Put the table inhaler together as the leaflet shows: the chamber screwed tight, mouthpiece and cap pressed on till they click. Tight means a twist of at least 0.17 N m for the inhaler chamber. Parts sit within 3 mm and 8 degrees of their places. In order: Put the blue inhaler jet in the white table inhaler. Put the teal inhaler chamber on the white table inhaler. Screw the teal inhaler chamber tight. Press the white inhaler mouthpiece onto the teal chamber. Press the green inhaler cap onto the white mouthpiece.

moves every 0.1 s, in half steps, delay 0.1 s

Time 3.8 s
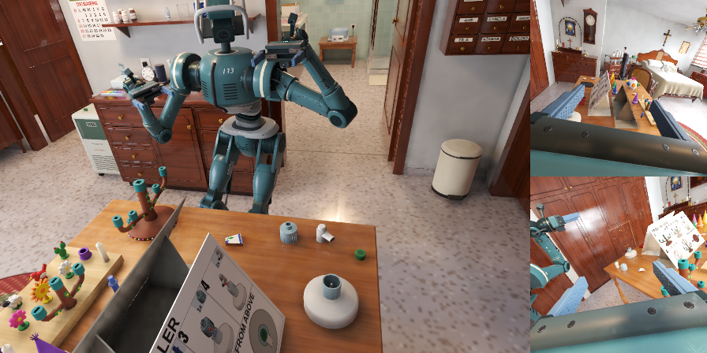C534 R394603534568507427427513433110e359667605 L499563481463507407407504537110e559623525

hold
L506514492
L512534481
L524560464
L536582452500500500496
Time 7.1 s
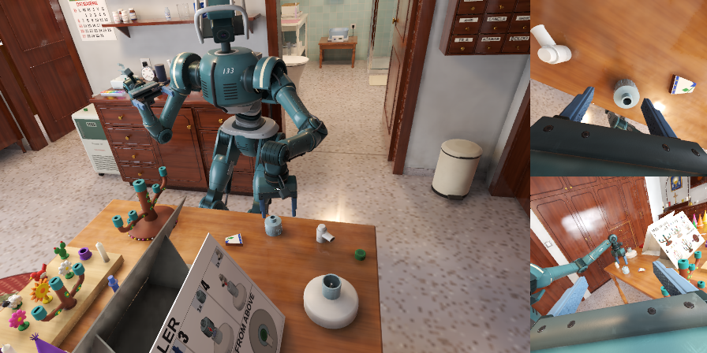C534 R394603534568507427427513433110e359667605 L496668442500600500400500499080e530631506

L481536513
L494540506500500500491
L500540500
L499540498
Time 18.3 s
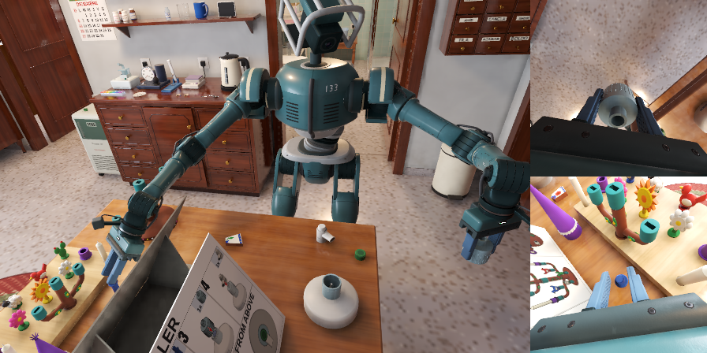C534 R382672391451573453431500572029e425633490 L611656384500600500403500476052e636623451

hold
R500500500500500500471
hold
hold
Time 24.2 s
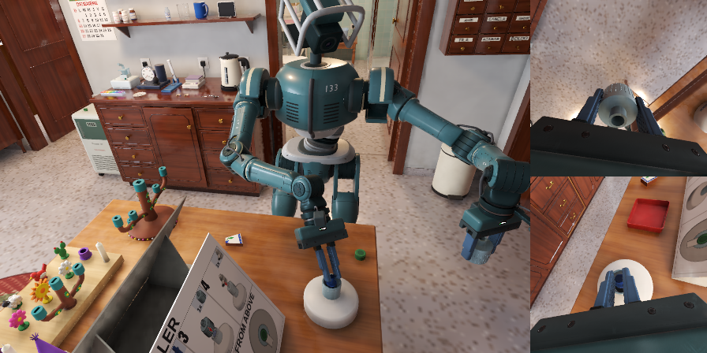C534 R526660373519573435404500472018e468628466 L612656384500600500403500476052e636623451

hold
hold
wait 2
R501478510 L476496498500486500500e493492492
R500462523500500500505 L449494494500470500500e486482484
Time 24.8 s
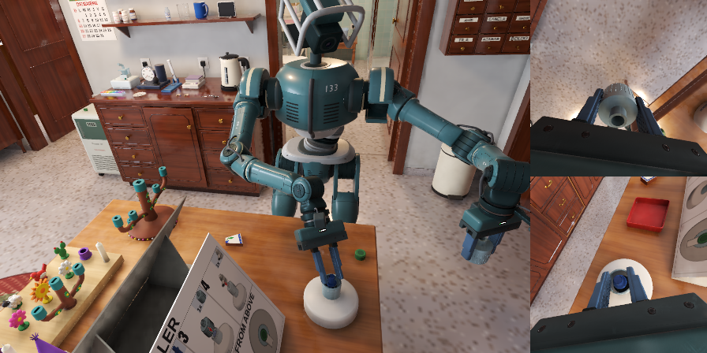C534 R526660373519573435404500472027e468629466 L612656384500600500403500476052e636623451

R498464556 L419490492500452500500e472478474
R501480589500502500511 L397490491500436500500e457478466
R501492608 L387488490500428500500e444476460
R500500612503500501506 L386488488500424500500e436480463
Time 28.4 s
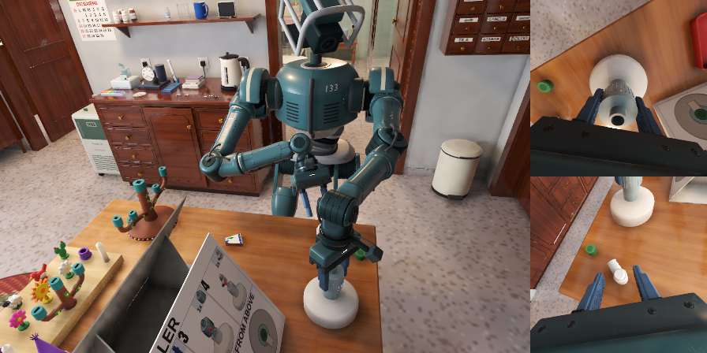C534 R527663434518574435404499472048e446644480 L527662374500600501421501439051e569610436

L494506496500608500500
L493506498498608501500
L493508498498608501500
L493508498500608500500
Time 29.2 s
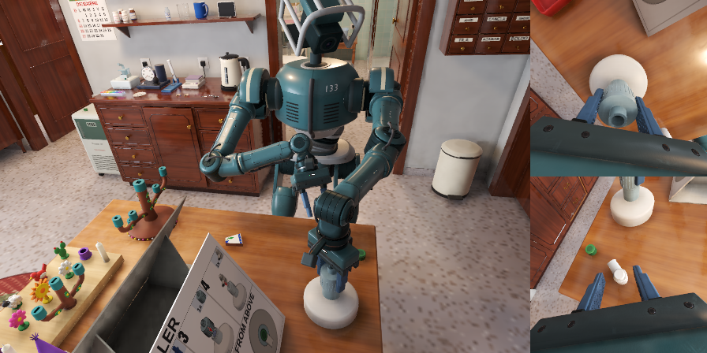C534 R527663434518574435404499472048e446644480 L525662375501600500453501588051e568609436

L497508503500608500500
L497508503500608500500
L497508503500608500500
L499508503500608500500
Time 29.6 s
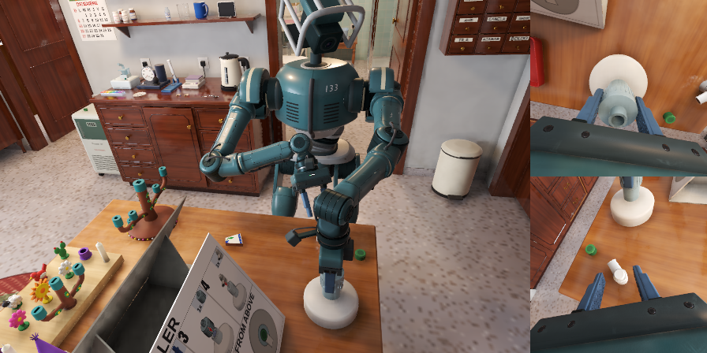C534 R527663434518574435404499472048e446644480 L526662376500600499531501595051e570609436

L499510503500610500500
L499510503500610500500
L501510502500608500500e506510498
L500510500500608500500e502512499
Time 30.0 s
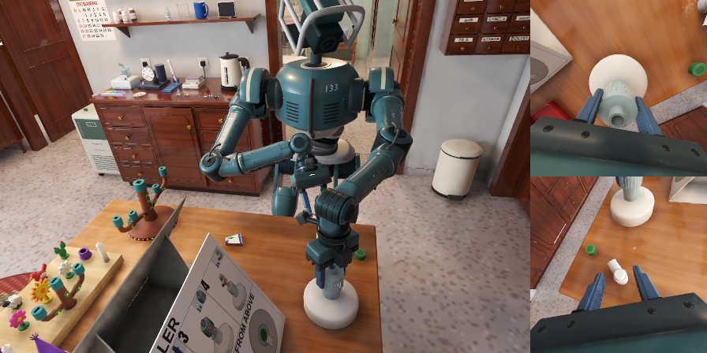C534 R527663434518574435404499472048e446644480 L526663376500600499591501542051e572609435

L502510499500610500500
L502510499500602500500
L500508500500564500500
hold
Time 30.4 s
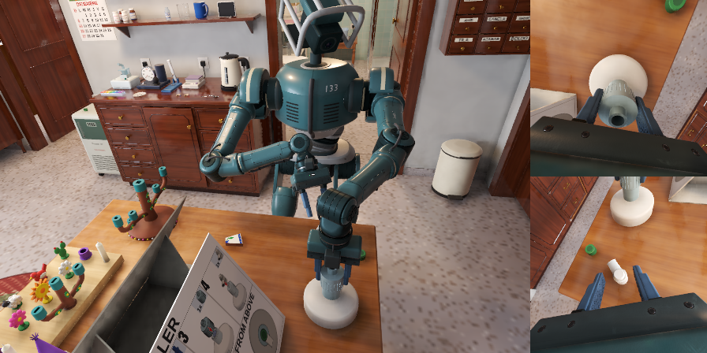C534 R527663434518574435404499473048e446644480 L527663376499600500594501465051e574610435

hold
L497508499500502500500
hold
hold
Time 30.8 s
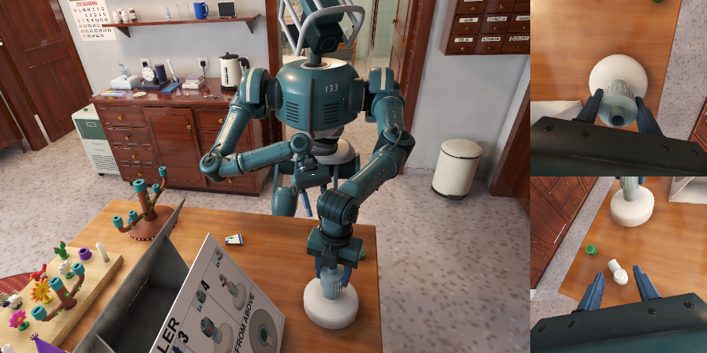C534 R527663434518574435404499472048e446644480 L527663376499600500590501456051e573610435

R505514490500502500500 L498508501500500500514
R510526480500502500489 L498508501500500500513
R511530482
R507530489
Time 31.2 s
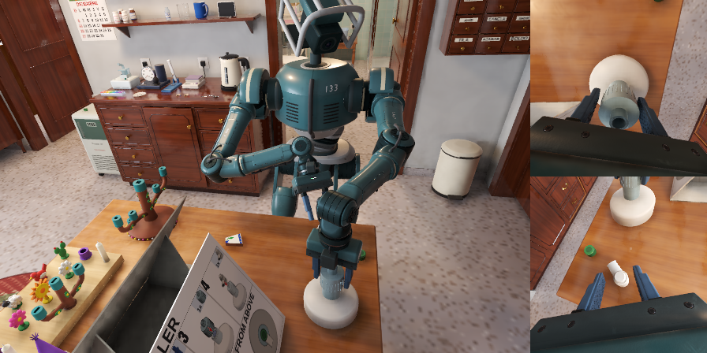C534 R528666432517574435404499473048e448645480 L527664376499600500590501456065e573610435

R502528495
R501524497 L499500498500492500500
R499516498500500500460 L499500498500454500500
R498506501499500498463 L500500500500414500500
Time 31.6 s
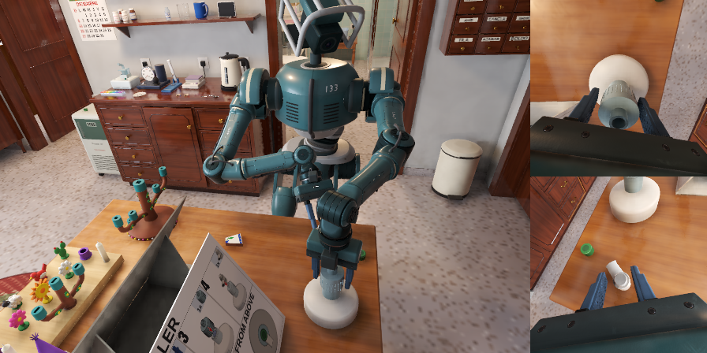C534 R529671430517574435404499473037e448647482 L527664376499600500591501458064e573610435

L500500500500396500500
L500500500500392500500
L500500500500392500500
L500500500500392500500
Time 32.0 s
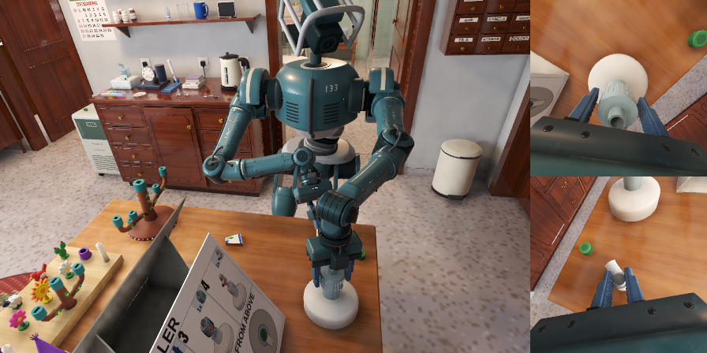C534 R529672430518574435404500473020e448647482 L527664376499600500596501529064e573610435

L500498500500392500500
L500498500500390500500
L499500498500390500500
L499500498500392500500
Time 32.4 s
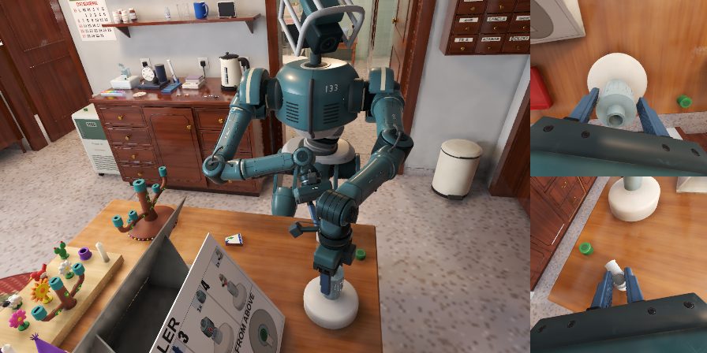C534 R529672430518574435404500473020e448647482 L527663376500600499543500590064e573610435

L499500498498392501500
L499500498498392501500
L500500500500392500500
L500500500500392500500
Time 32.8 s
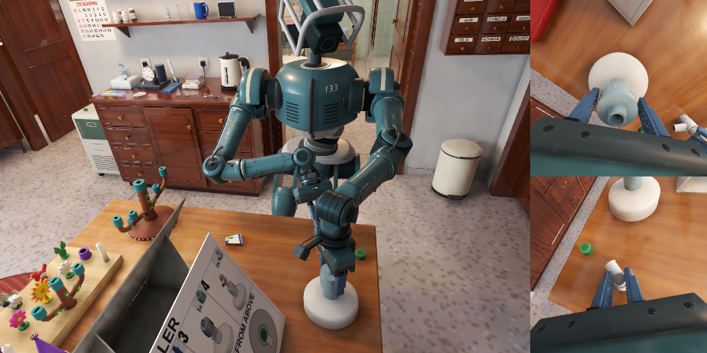C534 R529672430518574435404500473020e448647482 L526663376500600499463501593064e572611435

L499500498500392500500
L500500500500392500500
L498498501500392500500
L499500498500392500500
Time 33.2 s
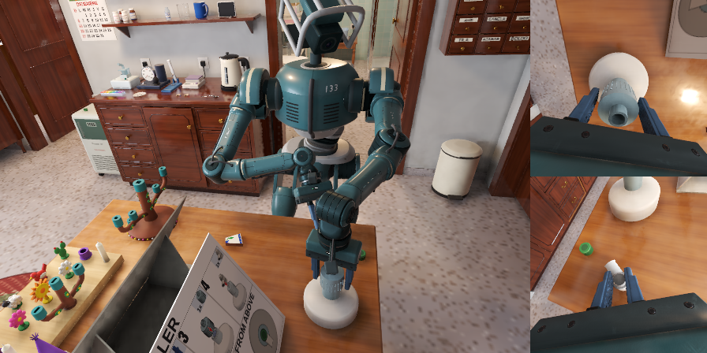C534 R529672430518574435404500473020e448647482 L526663375501600500406501535064e571610435

L499500498500392500500e495506504
L500500500500392500500
L500500500500390500500
L499500498500390500500
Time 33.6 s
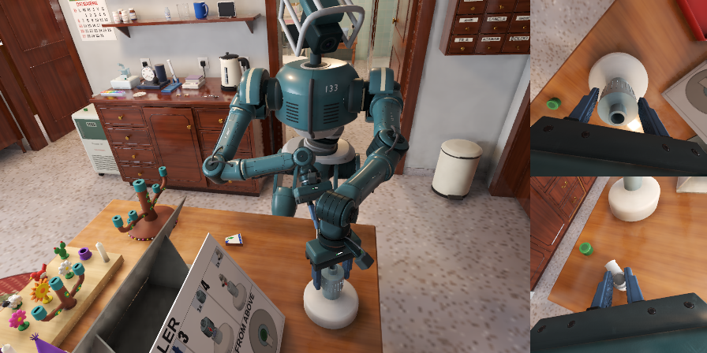C534 R529672430518574435404500473020e448648482 L526663375501600500411501455064e570611436

L500500500500392500500
L498500501500392500500
L500498500500392500500
L500498500500392500500
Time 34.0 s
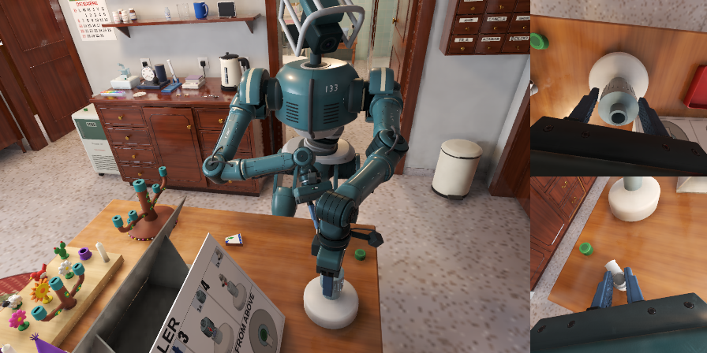C534 R529672430518574435404500473020e448647482 L526663375500600501473501404064e570612436

L500500500500392500500
L499500498500400500500
L499500498500438500500
L500500500500478500500
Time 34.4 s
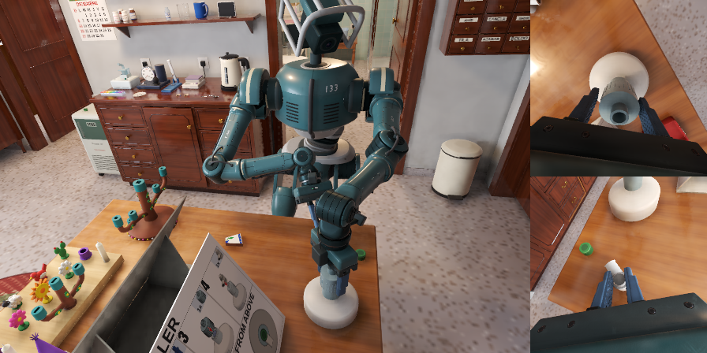C534 R529672430518574435404500473020e448647482 L526663374500600500550501414064e569612436

hold
L500500500500500500460
L500500500500500500460
L500498500500500500460
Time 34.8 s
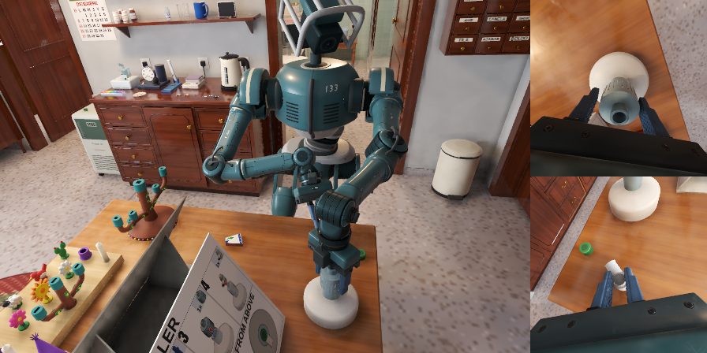C534 R529672430518574435404500473020e448648482 L526663374500600500559501419061e569612436

L500500500500500500460
L500500500500508500490
L500500500500548500490
L500502500500588500490
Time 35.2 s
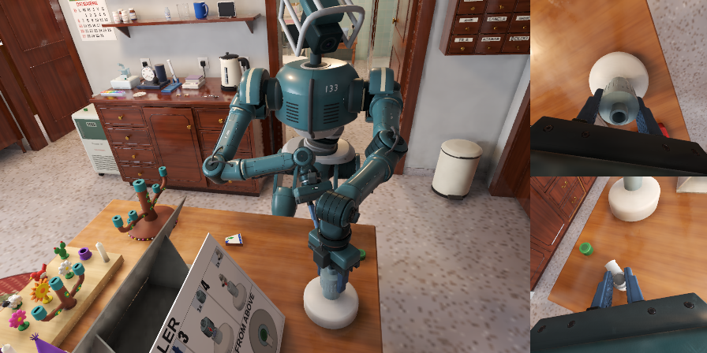C534 R529672430518574435404500473020e448647482 L526663374500600500557500418051e569612436

L500504500500604500500
L500504500500608500500
L502506499500610500500
L501506497500608500500
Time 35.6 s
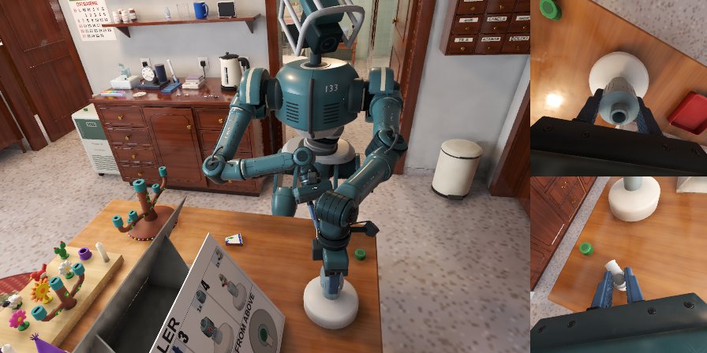C534 R529672430518574435404500473020e448647482 L526663375500600501487501401051e570611436

L501508497500608500500
R501500497 L501508497500610500500
L501510496500610500500
R499500498 L501510496500608500500
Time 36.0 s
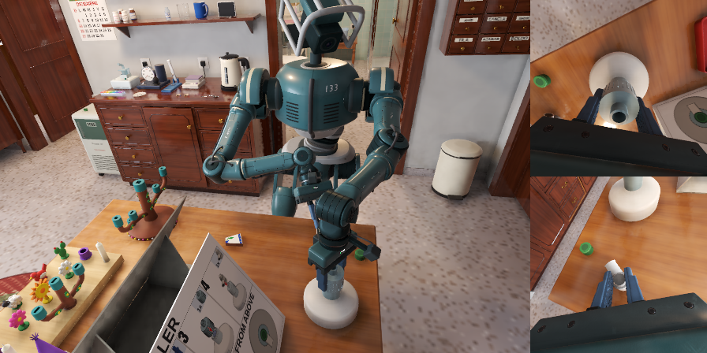C534 R529672430518574435404500473020e448647482 L526663375500600500418501443051e570611436

L501510496500608500500
L499512496500608500500e499508503
L498512494500608500500e495508504
L497512497500610500500e496504501
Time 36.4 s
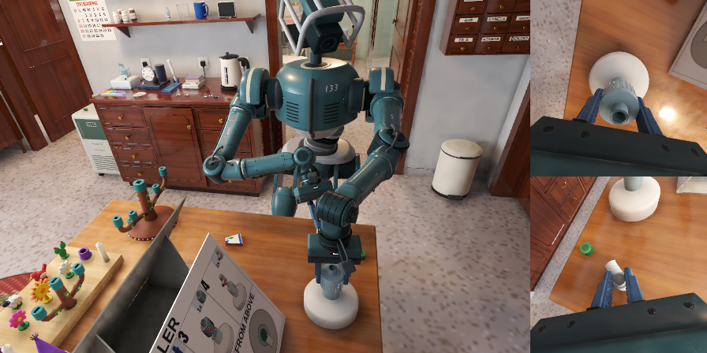C534 R529672430518574435404500473020e448647482 L526663375501600500402501521051e570611436

L495512498500610500500
L495512498500610500500
L493512498500610500500
L493512498500610500500
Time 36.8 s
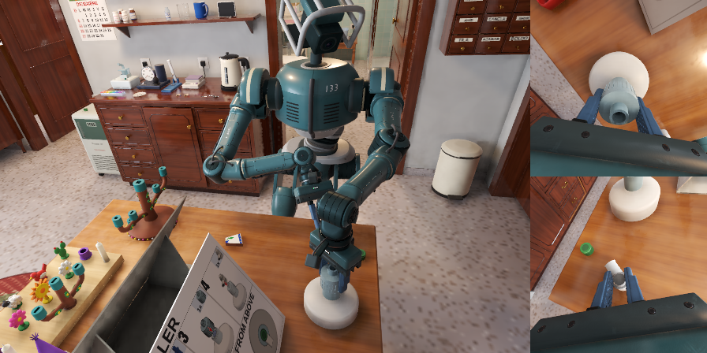C534 R530672430518574435404500473020e448647482 L527664375500600500450500587051e571611436

L494512500500610500500
L494512500500608500500
L492512503500608500500
L492512503500610500500
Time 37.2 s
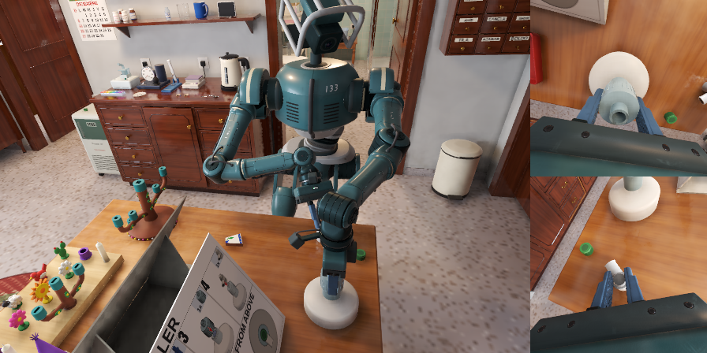C534 R529672430518574435404500473020e448647482 L527664375500600500520500598051e571610435

L492512503500610500500
L493512504500610500500
L493512504500610500500
L495512504501610502500
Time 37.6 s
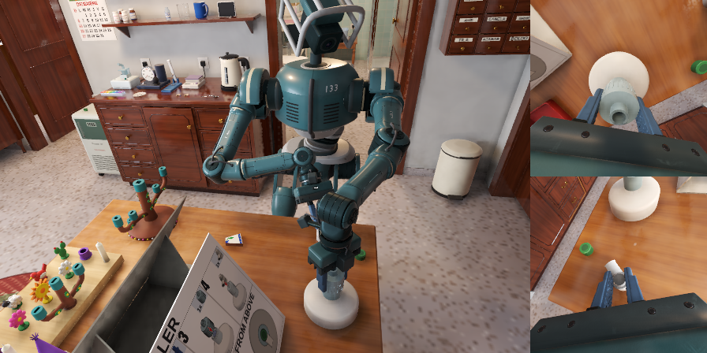C534 R529672430518574435404500473020e448647482 L527664374500600499591500542051e571609435

L495512504500610500500
L496512506502602499500
L498512505502564499500
hold
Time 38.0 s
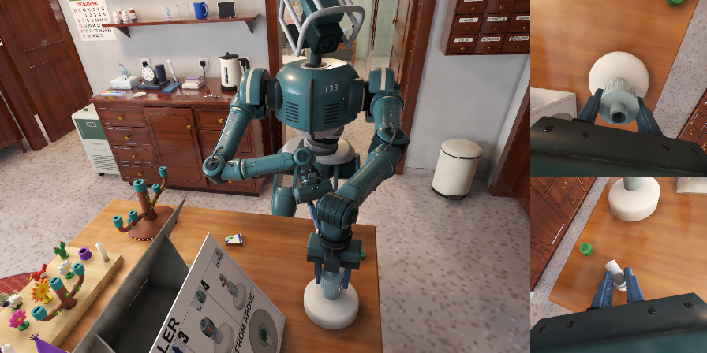C534 R529672430518574435404500473020e448647482 L527664374500600500593500464051e570609435

L498510505502504499500
hold
hold
L499510504502498499514
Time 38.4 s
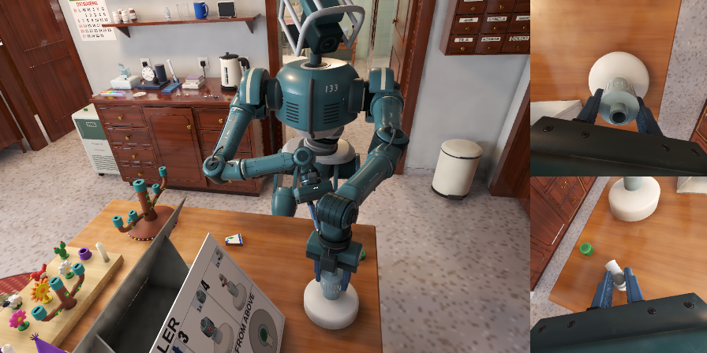C534 R529672430518574435404500473020e448647482 L527664374499600500589500454051e570609435

L499510504502498499513
hold
L500502500500500500500
L500500500500494500500
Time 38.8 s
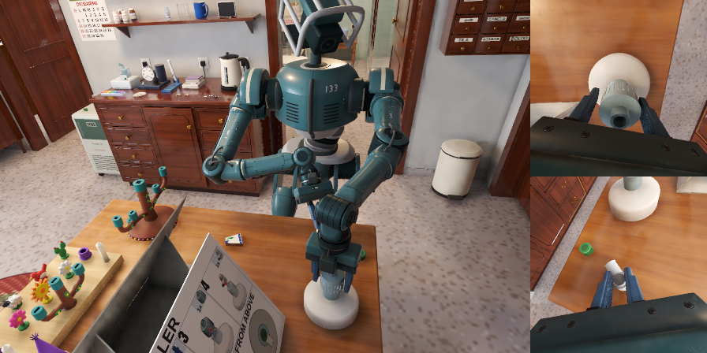C534 R529672430518574435404500473020e448648482 L526665375500600500589500454064e570610436

L500498500500458500500
L500496500500420500500
L500496500500404500500
L500496500500402500500
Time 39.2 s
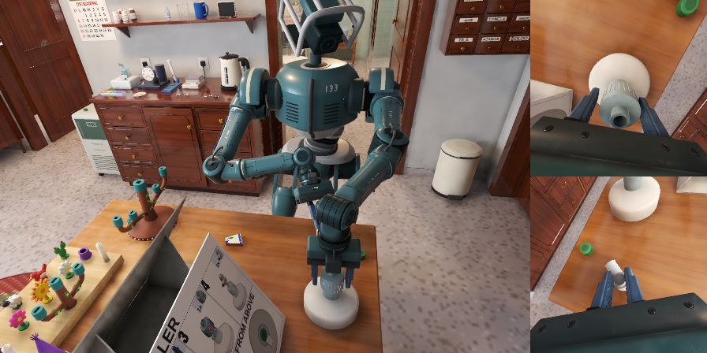C534 R529672430518574435404500473020e448647482 L526665375500600500599500484064e570609436

L500496500500400500500
L500496500500408500460
L500496500500442500460
L500498500498480501460
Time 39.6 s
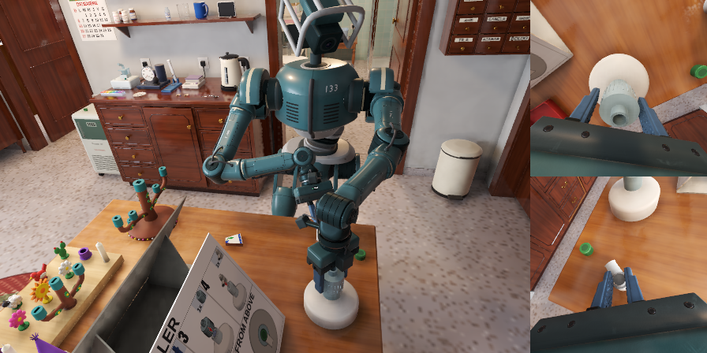C534 R529672430518574435404500473020e448647482 L526664375500600500581500559058e570609435

L500500500498498501460
L497500499500502500490
L497500499500500500490
L497500499498506501490
